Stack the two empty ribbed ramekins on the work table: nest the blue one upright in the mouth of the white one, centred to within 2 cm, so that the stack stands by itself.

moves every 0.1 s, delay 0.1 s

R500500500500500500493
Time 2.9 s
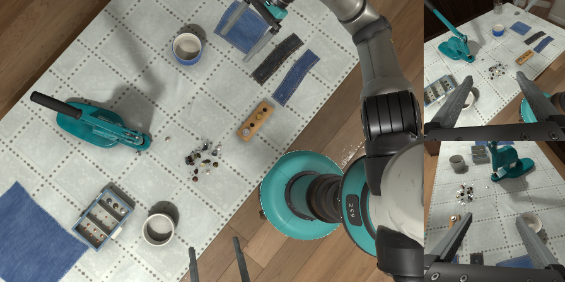C584 R516712331443567452442509581080e601711339 L502689217485564576598497521080e549695138

R496505506500503501500
R490514516501508502486
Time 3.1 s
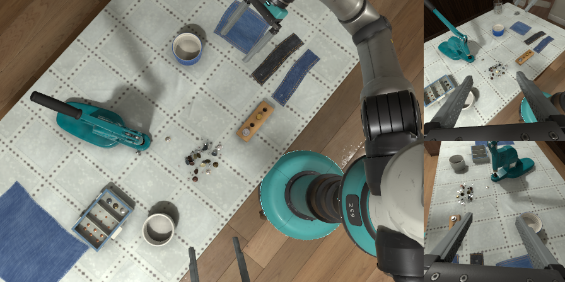C584 R516713331443567453443508581075e601711339 L502689217485564576598497521080e549695138

R484523525501512503500
R481528532501515504493
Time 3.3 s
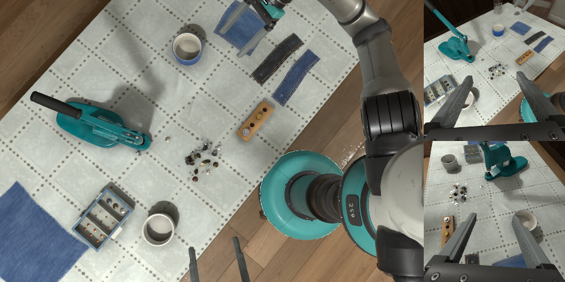C584 R513716335438566457448507585065e602712338 L502689217485564576598497521080e549695138

R479530534501517504500
R477532534501518505493
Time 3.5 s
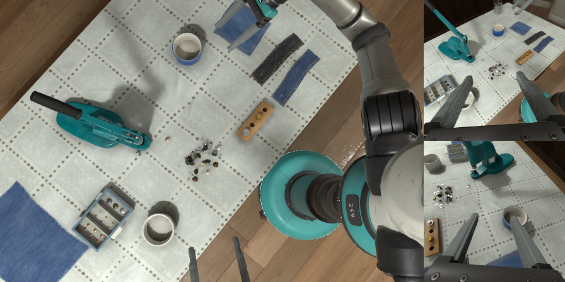C584 R509723342432564465458505591058e602714336 L502689217485564576598497521080e549695138

R476533532501518505500
R475533528501518504493
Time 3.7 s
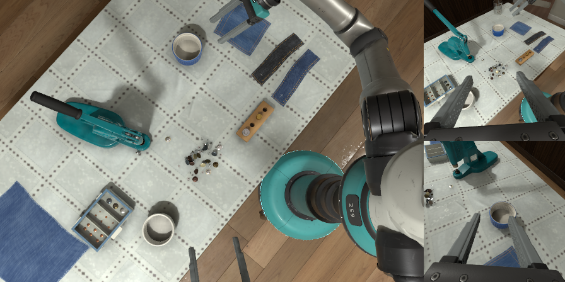C584 R504730349426562474470503595051e602717334 L502689217485564576598497521080e549695138

R476530521502516504500
R478526515502514504500
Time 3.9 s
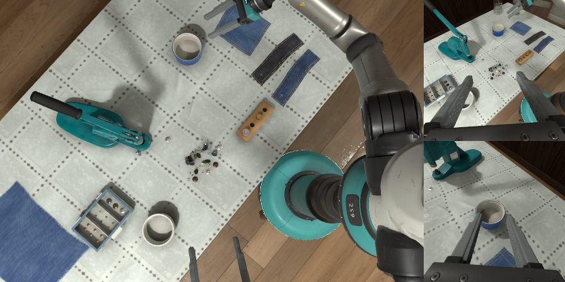C584 R499737355422560484482502598044e601721331 L502689217485564576598497521080e549695138

R481521509501511503500
R485517504500509502500
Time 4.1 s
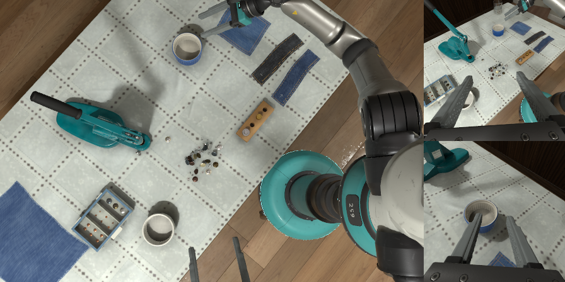C584 R494742357419558492491500600044e599723329 L502689217485564576598497521080e549695138

R490511502500506501500
hold
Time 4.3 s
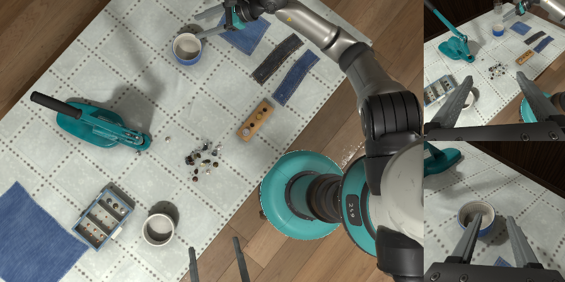C584 R492745358418557497497501600044e597725327 L502689217485564576598497521080e549695138

hold
R499501500
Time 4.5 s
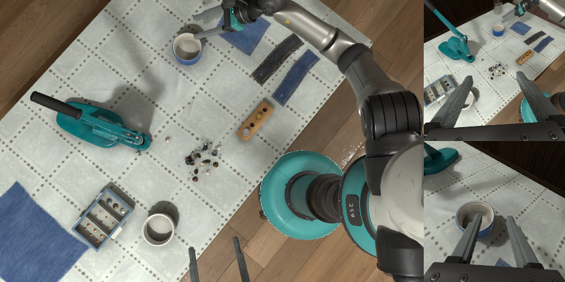C584 R491746358418557498498500600044e597726327 L502689217485564576598497521080e549695138

R493511498501500501500
R486520497
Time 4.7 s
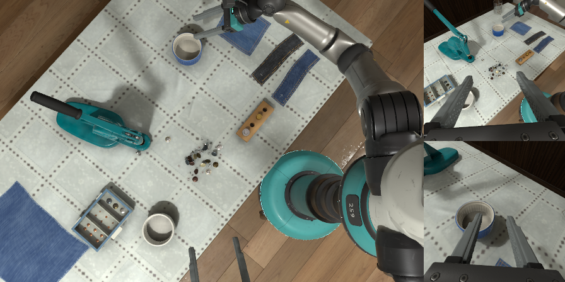C584 R490746358418557498498500600044e597726327 L502688217485564576598497521080e549695138

R483524497
R483521498
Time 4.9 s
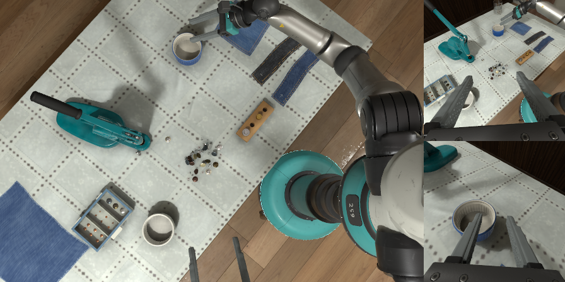C584 R487751357418557498497500600044e595727325 L502689217485564576598497521080e549695138

R486517499
R490512500e489504495
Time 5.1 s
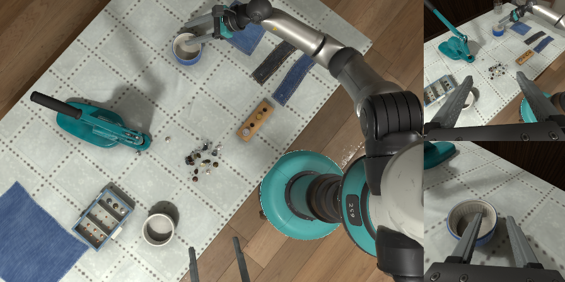C584 R483756357417556498497500600044e592728325 L502689217485564576598497521080e549695138

R495506500
hold
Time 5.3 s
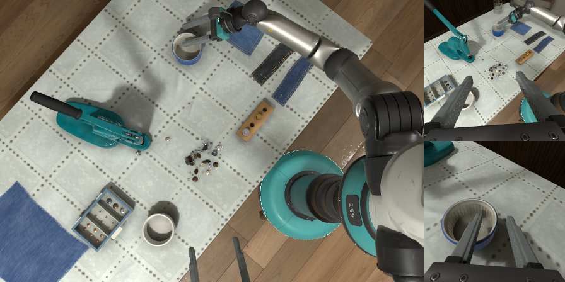C584 R481758357417556498497500600044e589729324 L502689217485564576598497521080e549695138

hold
R500500500500501500460
R500500500500501500460
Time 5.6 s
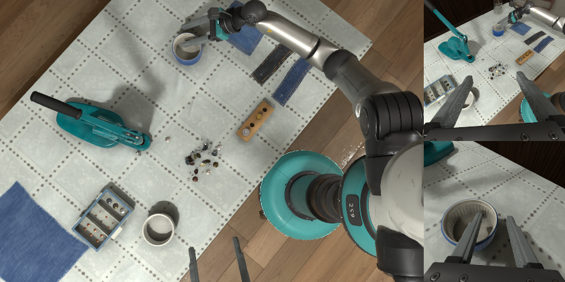C584 R481758357417556498497500600044e588729324 L502689217485564576598497521080e549695138

R501500500500500500460
hold
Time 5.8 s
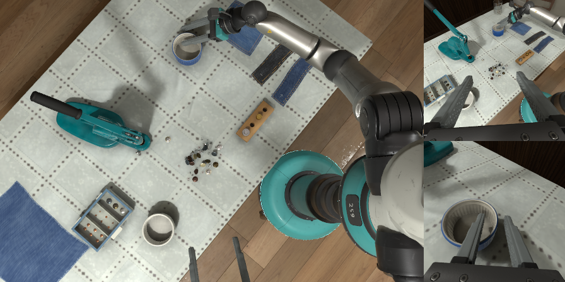C584 R481758357417556499498500600031e588729323 L502689217485564576598497521080e549695138

hold
hold
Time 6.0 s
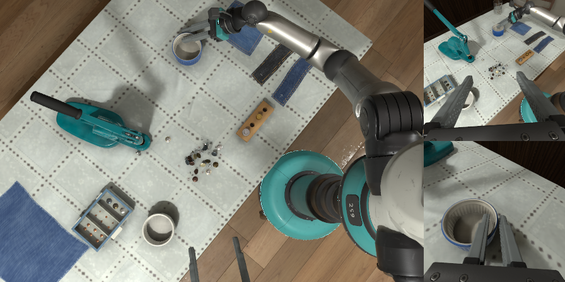C584 R481758357417556498498500600013e589729324 L502689217485564576598497521080e549695138

hold
hold
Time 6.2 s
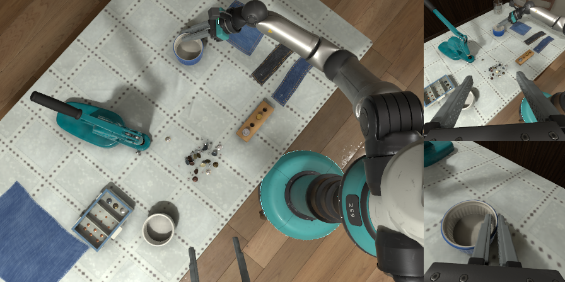C584 R481758357417556498498500600010e589729324 L502689217485564576598497521080e549695138

R499499500
R499490500
R499480499
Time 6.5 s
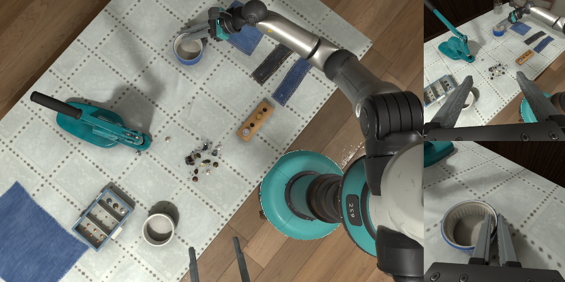C584 R481758357418557498498500600009e589729324 L502689217485564576598497521080e549695138

R500471496
R500467492
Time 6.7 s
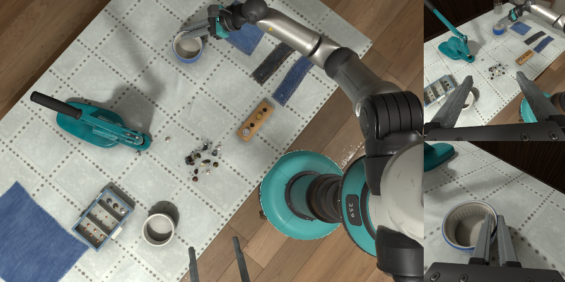C584 R481753357418557499498499600009e589728325 L502689217485564576598497521080e549695138

R498471488
R497479486
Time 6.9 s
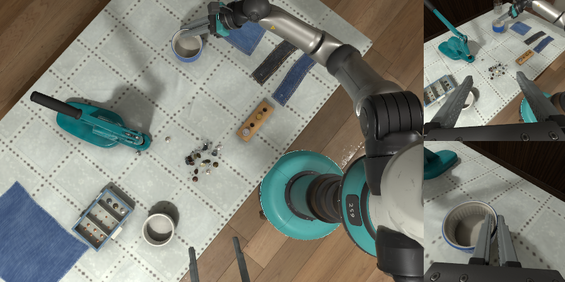C584 R481745355418557499498499600009e589727326 L502689217485564576598497521080e549695138

R498489490
hold
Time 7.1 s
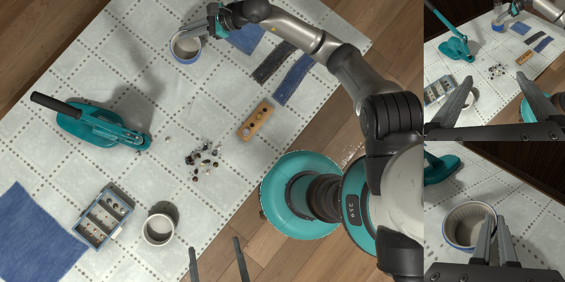C584 R481742352418557499498499600009e589726327 L502689217485564576598497521080e549695138

R500499499
hold
R500500497
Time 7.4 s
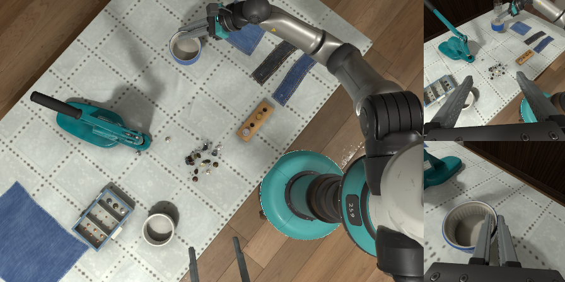C584 R480742351417556499498499600009e589726327 L502689217485564576598497521080e549695138

R500500484499497500500
R500499469499495500500
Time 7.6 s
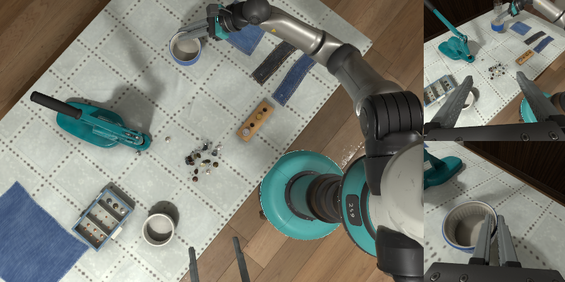C584 R480742350417556499498499600009e589727327 L502689217485564576598497521080e549695138

R500500455499493499500e502508490
R499500447499491499500e501509488
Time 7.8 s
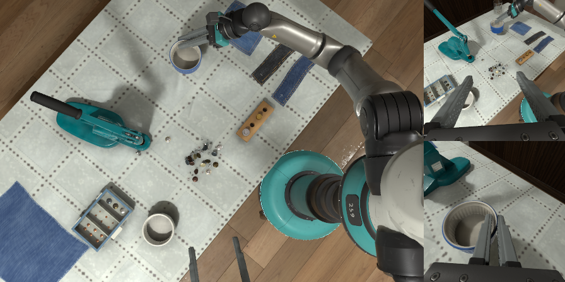C584 R480741342418557495493500600009e590727326 L502689217485564576598497521080e549695138

R499499444499491500500e500509489
R499499443499491500500e499508490
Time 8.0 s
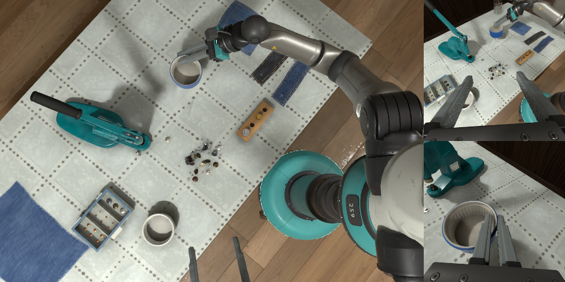C584 R480741331419557489487500599009e590729323 L502689217485564576598497521080e549695138

R499500443498491499500e495507490
R497499443498490499500
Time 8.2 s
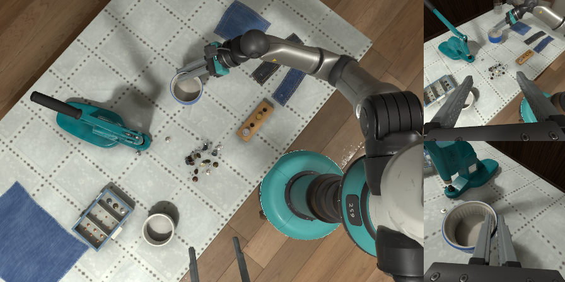C584 R480741318420557484481501598009e590731321 L502689217485564576598497521080e549695138

R496499443499490500500
R495499443499491500500
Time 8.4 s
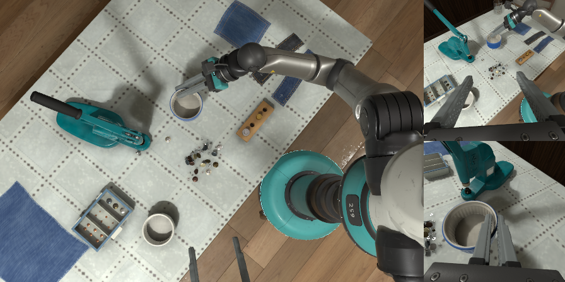C584 R479741306421557477474502596009e588733319 L502689217485564576598497521080e549695138

R494499444499491499500
R493499444498491499500
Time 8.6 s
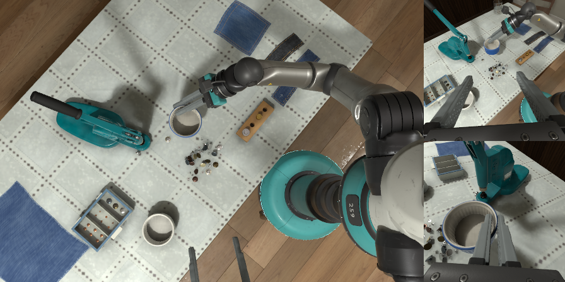C584 R477741294423557472468503595009e586734316 L502689217485564576598497521080e549695138

R492499444498491500500e477507481
R490499444499491500500e475507478
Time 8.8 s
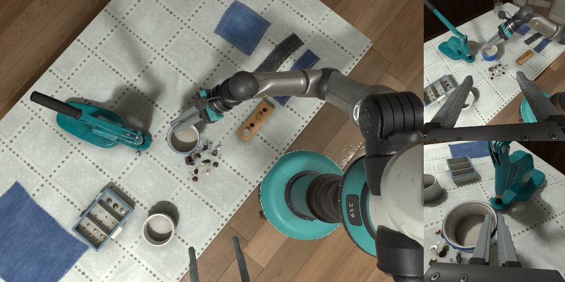C584 R475741282425558466461504592009e581735313 L502689217485564576598497521080e549695138

R488499446499491500500e473504478
R487499449499491499500e473502478
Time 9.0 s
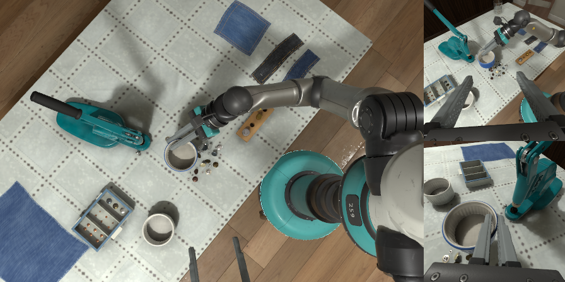C584 R473740270428557461455504589009e576737309 L502689217485564576598497521080e548695138

R488499455499492499500
R489499461499494500500
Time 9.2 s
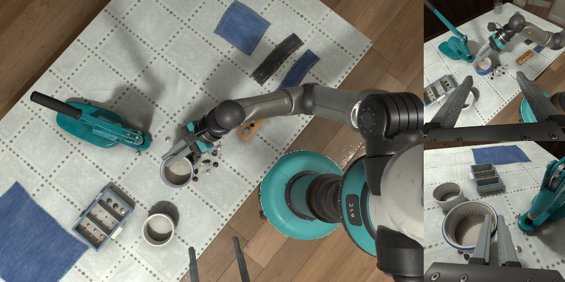C584 R470740259431558456449505586009e570738304 L502688217485564576598497521080e548695138

R491499469499495500500
R492499477499496500500
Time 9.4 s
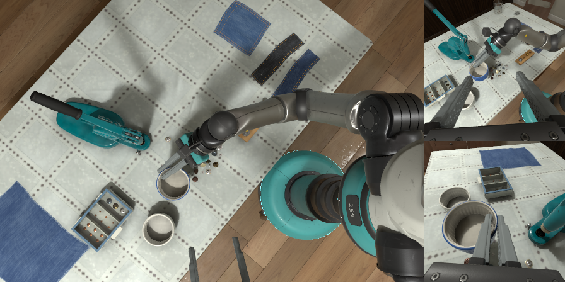C584 R467740251433557453446505584009e565737300 L502689217485564576598497521080e549695138

R496499488
R499499496499499500500
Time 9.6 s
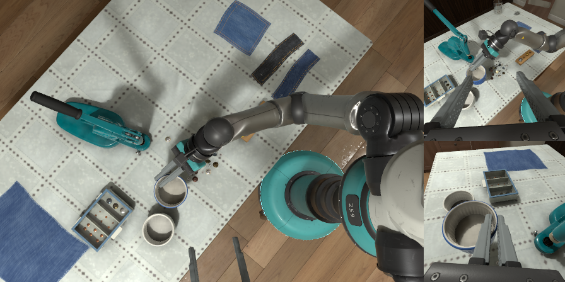C584 R466740247434557451444505582009e562737297 L502689217485564576598497521080e549695138

hold
hold
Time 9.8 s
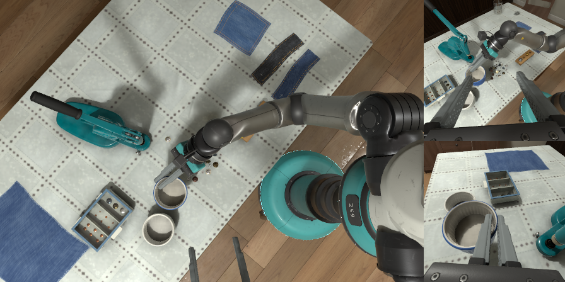C584 R466740246434557451443506582009e561737297 L502689217485564576598497521080e549695138

R496500489500499500500
R491500477500498499500
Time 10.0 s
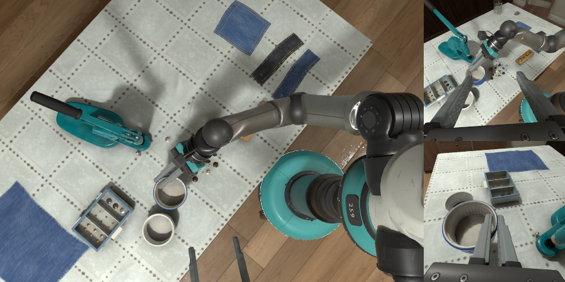C584 R466740246434557451443506582009e561737297 L502689217485564576598497521080e549695138

R487500467500497499500
R486500464500497500500
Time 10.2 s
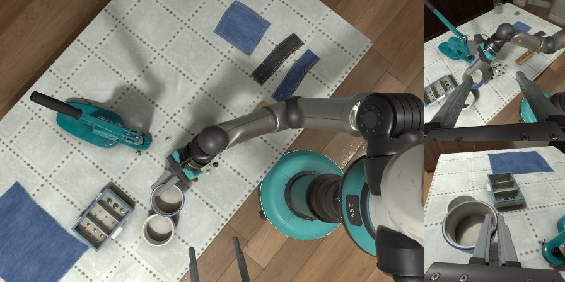C584 R463740240436558450442506581009e559736294 L502689217485564576598497521080e549695138

R487500463500497500500
R487500465500497500500
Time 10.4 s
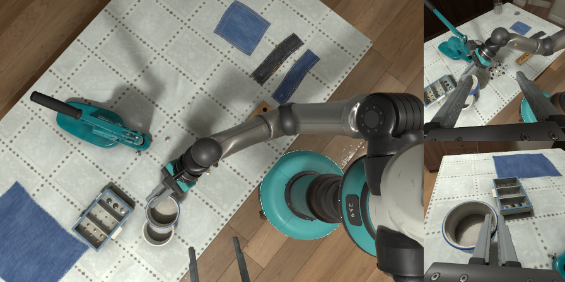C584 R460740232437558448440506580009e554735289 L502689217485564576598497521080e549695138

R488504469
R491509475499499500500
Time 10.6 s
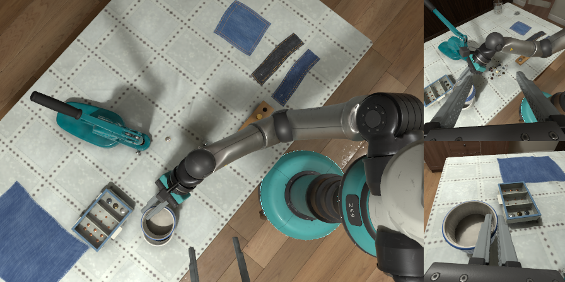C584 R457741225438558447438505578009e550734285 L502689217485564576598497521080e549695138

R494513485
R497514492
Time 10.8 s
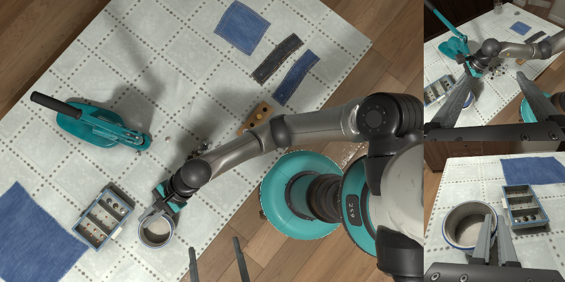C584 R455743220438557446438506578009e549733281 L502689217485564576598497521080e549695138

R499513497
R501510499e503502496
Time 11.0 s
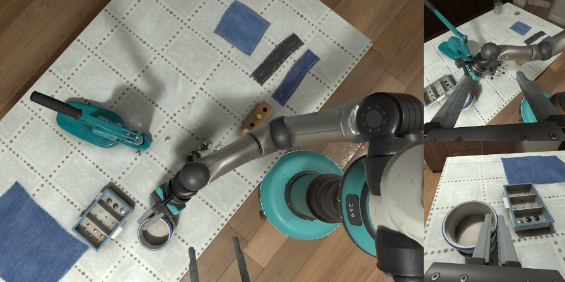C584 R454745218438557446438506578009e549733280 L502688217485564576598497521080e549695138

R501511501
hold
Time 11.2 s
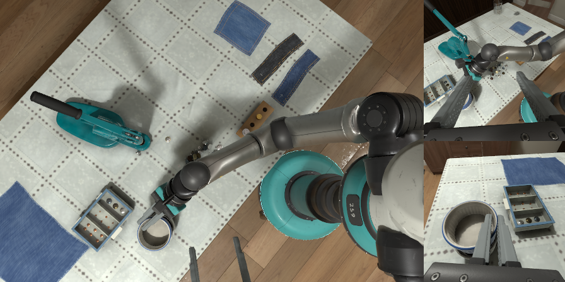C584 R454745218437556445438506578009e549733279 L502688217485564576598497521080e549695138

hold
R501506500
R501502500
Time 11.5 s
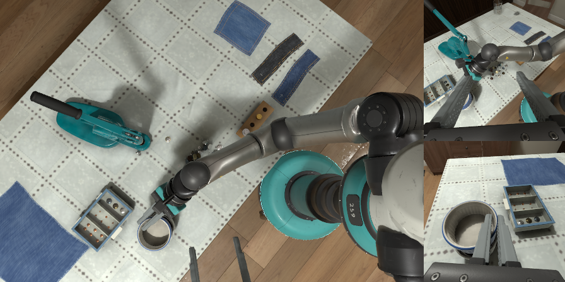C584 R454745218437556445437506578009e549733279 L502688217485564576598497521080e549695138

R502499502
R502497503
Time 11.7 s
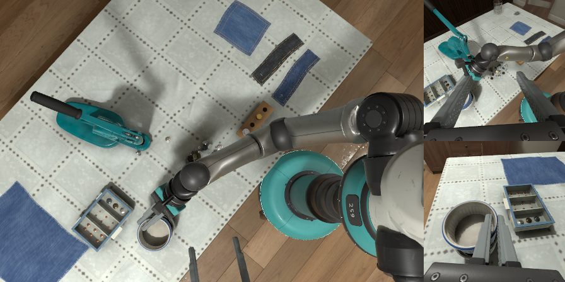C584 R454745218438557446438506578009e549733279 L502689217485564576598497521080e549695138

R502497503
R501499502
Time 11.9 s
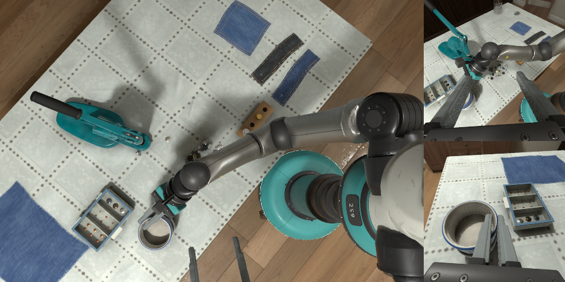C584 R455745219438557446438506578009e549733279 L502689217485564576598497521080e549695138

R501504502
R500506501
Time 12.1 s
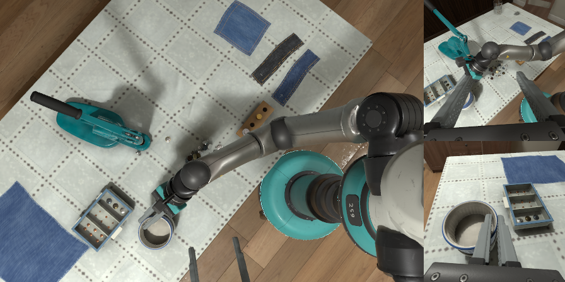C584 R455745219438557446438506578009e549733280 L502689217485564576598497521080e549695138

hold
hold
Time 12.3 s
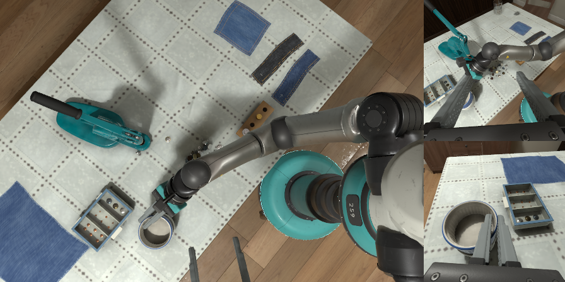C584 R455745219438557446438506578009e550733280 L502688217485564576598497521080e549695138

hold
R501505500501500499520
hold
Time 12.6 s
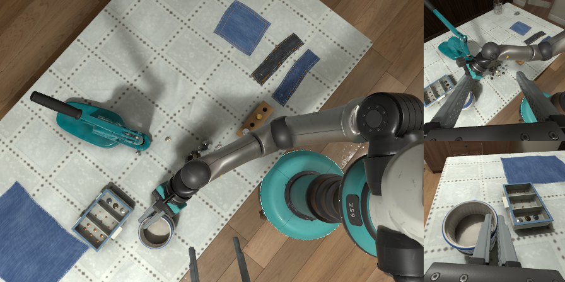C584 R455745219438557446438506578009e550733280 L502688217485564576598497521080e549695138

hold
hold
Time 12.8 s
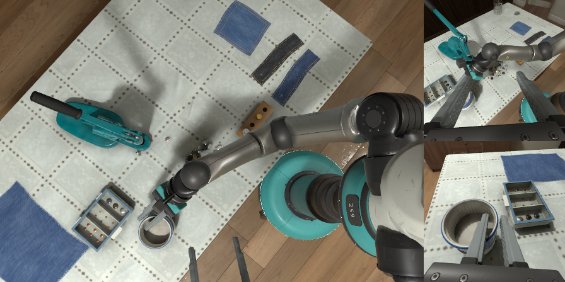C584 R455746219438558447438506578025e550733280 L502689217485564576598497521080e549695138

hold
hold
R502496502500500500515
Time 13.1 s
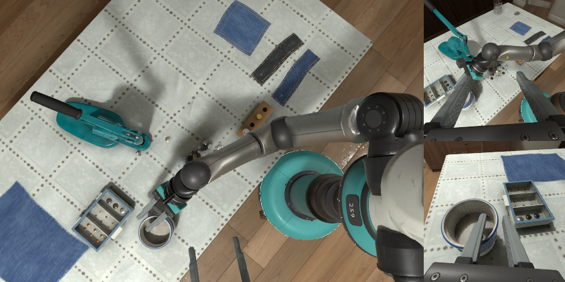C584 R455747219438558446438506578029e550733280 L502689217485564576598497521080e549695138

R507489506
R513481512500500500523
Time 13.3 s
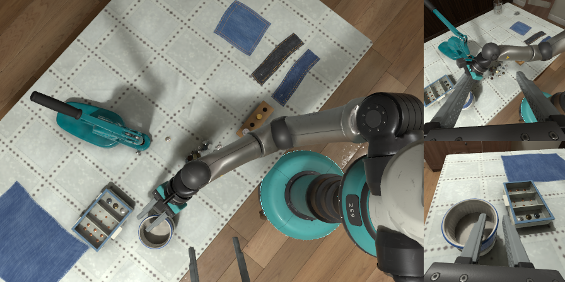C584 R455746220438558446438506578033e550733280 L502689217485564576598497521080e549695138

R518473516
R521468518500499500517
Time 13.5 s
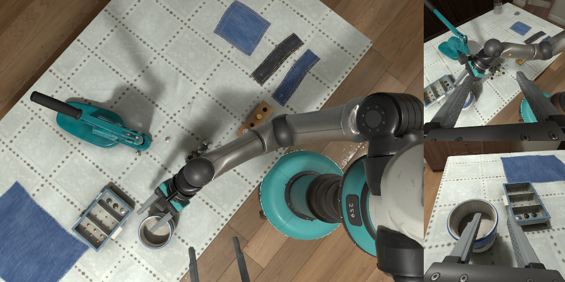C584 R458742222438558447438506578051e551734282 L502689217485564576598497521080e549695138

R521467519e503500513
R519471517500500500515e501500510
